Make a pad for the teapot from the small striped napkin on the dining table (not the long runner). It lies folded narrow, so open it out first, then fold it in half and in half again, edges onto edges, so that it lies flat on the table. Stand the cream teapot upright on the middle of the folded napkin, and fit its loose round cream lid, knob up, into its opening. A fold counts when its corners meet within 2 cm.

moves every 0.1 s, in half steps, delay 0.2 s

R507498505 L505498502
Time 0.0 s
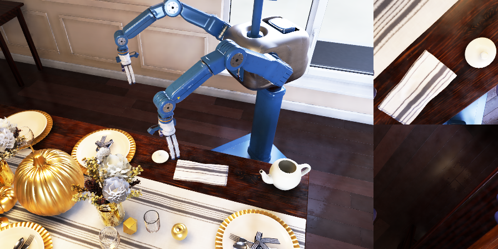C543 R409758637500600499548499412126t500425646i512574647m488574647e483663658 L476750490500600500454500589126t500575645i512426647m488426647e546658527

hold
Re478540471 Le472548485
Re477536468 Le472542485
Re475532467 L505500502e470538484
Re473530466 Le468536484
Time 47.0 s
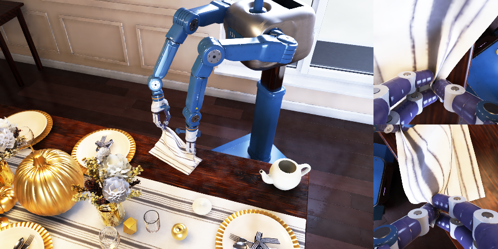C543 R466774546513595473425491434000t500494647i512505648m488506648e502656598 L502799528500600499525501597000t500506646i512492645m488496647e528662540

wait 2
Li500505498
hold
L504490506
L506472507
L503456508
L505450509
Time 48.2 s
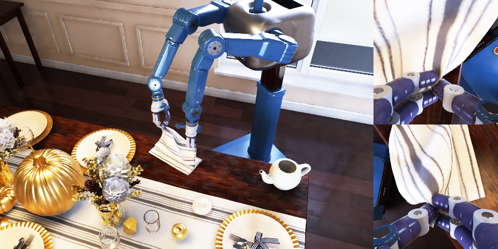C543 R466774546513595473425491434000t500494647i512505648m488506648e502655598 L502790528500600499525501597000t500505645i512494645m488496647e529654543

hold
hold
hold
R508482497496498498500 L504476495504504502500
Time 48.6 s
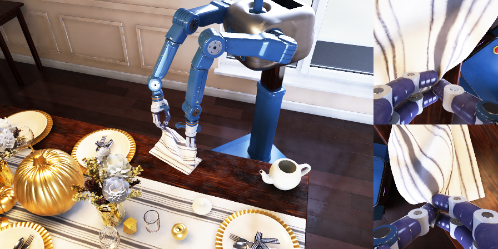C543 R465775546513595473425491434000t500494647i512505648m488506648e502655598 L502790528500600499525501597000t500505645i512494645m488496647e529654543

R504470491493498495500 L502456481505510502500
R501456487492500494500 L498434464508516506500
R502446486492500494500 L498420455510522507500
R503442484492500494500 L498412451510524507500
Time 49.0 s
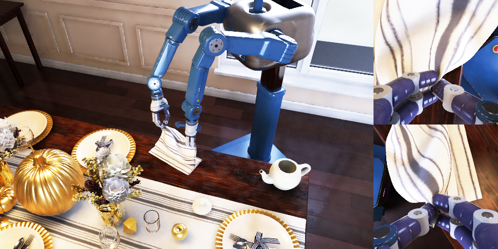C543 R464770544515594470425491434000t500494647i512505648m488506648e502653599 L501782523498600502532499595000t500505645i512494645m488496647e532647538

R499440482491500496500 L498410449508524506500
R497438481491500496500 L495410447508522506500
R496436479491500496500 L489410445508522506500
R492434474490500498500 L484412443508524508500
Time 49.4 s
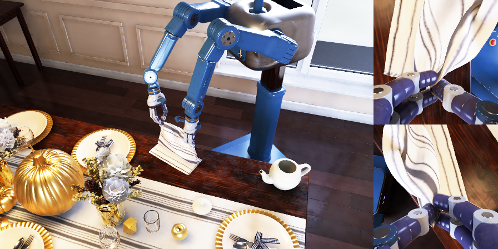C543 R463757540518592464424490435000t500494647i512505648m488506648e504647600 L500763512494599509548494588000t500505645i512494645m488496647e543633527

R490434474490502498500 L482416442504522511500
R488432473487506499500 L476416441499520513500
R485430469486508502500 L469416441494518515500
R483430469486510502500 L464422443491516516500
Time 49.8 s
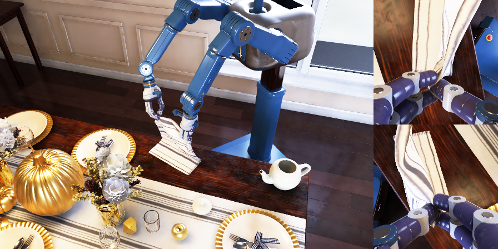C543 R459746535518590459423487437000t500494647i512505648m488506648e505642601 L496747501490598514560495580000t500505645i512494645m488496647e554625518

R481430468484510502500 L461426444491516516500
R478430466483510503500 L460428443488516517500
R477430464484512506500 L458430442488514517500
R477432464484512506500 L456430441488514517500
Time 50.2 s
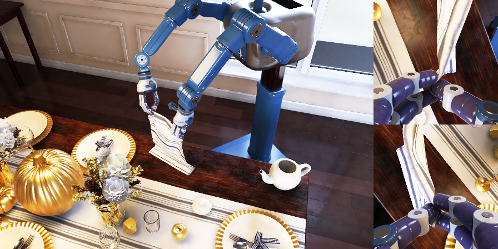C543 R452729527511584448419478446000t500494647i512505648m488506648e506638603 L486729486478597510571509570000t500505645i512494645m488496647e559622515

R475436463484512506500 L456434441488514517500
R473448466485512509500 L456446446486512516500
R473460468484510512500 L455460449486510516500
R473474468483508514500 L452476455485506515500
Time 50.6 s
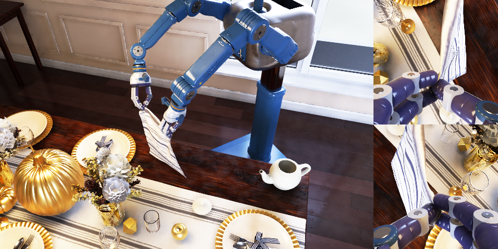C543 R446717519503580440416470456000t500494647i512505648m488506648e506637603 L476717475469595505576521562000t500505645i512494645m488496647e560624513

R472488470485508513500 L456490461485504513500
R470500474485508513500 L458504466489504510500
R473506477486506511500 L463514470490502509500
R480510480490504509500 L470520478493502506500
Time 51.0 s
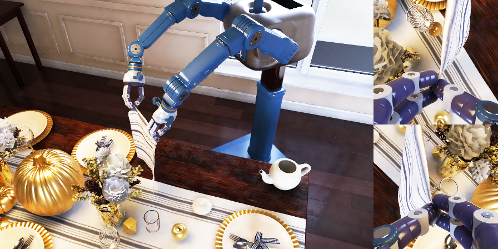C543 R437713511491573432416457465000t500494647i512504648m488506648e504642602 L465712465460592498576534555000t500505645i512494645m488496647e555631511

R489510484 L480520485497502503500
R495504491494502504500 L492528494498502499500
R515520511498502499500 L512534507
R535530524 L532540521502500496500
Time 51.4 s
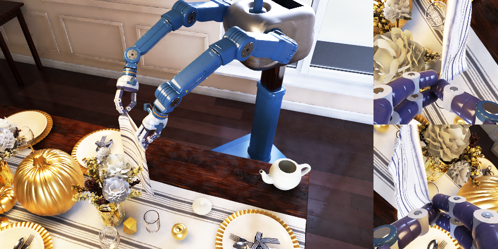C543 R428714504485568428418451470000t500494647i512504648m488505648e500653602 L455714458456590494575540552000t500505645i512494645m488496647e549641510

R549532528 L543540526502500496500
R554532531504498495500 L551544529503500493500
R558542532509496489500 L556552531505500489500
R563554535509492484500 L562562534508502486500
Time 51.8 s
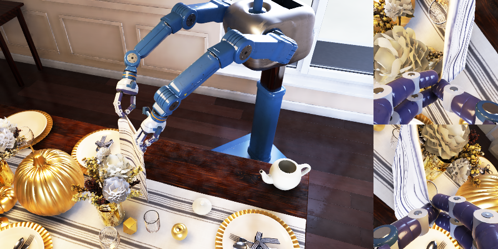C543 R431719506484568428418451472000t500494647i512504648m488505648e502649601 L457718459455589493575542551000t500505645i512494645m488496647e551638510

R568564539511492481500 L563566535511502485500
R574568541512492479500 L568572539512502483500
R575568542510490478500 L574574541512502483500
R574566539507490479500 L573570539511502485500
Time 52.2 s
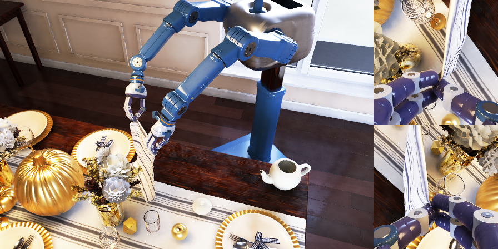C543 R442731512495574433414463465000t500494647i512504648m488505648e503647600 L468730464463593498579533552000t500505645i512494645m488496647e553636509

R571564538507492479500 L566566534511502485500
R571564538509492480500 L564568533513502486500
R571566538509492480500 L566570534513500486500
R569564537508492482500 L564566533511500485500
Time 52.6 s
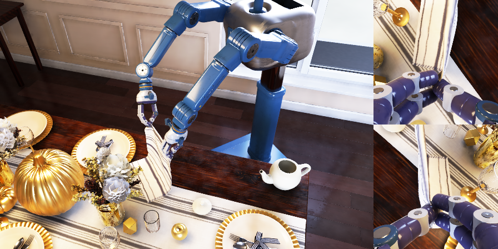C543 R455746520510578439412478458000t500494647i512504648m488505648e503650599 L482746473473596507583519552000t500505645i512494645m488496647e554638506

R571564538506492481500 L567566536509502484500
R571564538505492483500 L567564536507502488500
R569562537505494485500 L565564535507502490500
R571562538503494484500 L566564534505502489500
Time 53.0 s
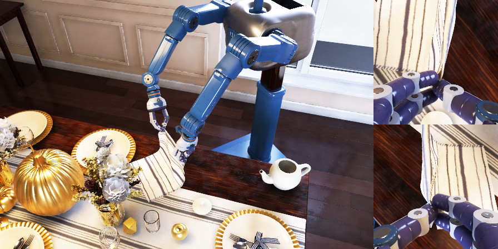C543 R469762528523580444412493453000t500494647i512504648m488505648e502655598 L495761480483598515585507553000t500505645i512494645m488496647e554643503

R573566539503494484500 L570566535505500489500
R572566540504494486500 L569566537505500489500
R570564540505494489500 L569568537505502489500
R569562537503496488500 L567564536505502489500
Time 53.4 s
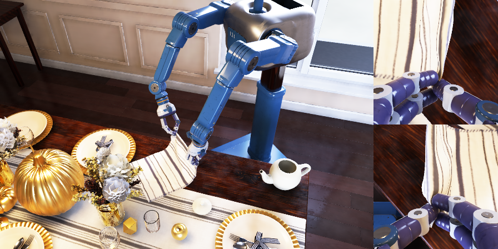C543 R482776535534578448414504450000t500494647i512504648m488505648e501663597 L509776488491598519585498552000t500505645i512494645m488496647e554649501

R564554533503496488500 L562556534504500491500
R560546533501496487500 L559548530503500493500
R552532530499496488500 L550536526503500493500
R545522526498498490500 L542524523502500495500
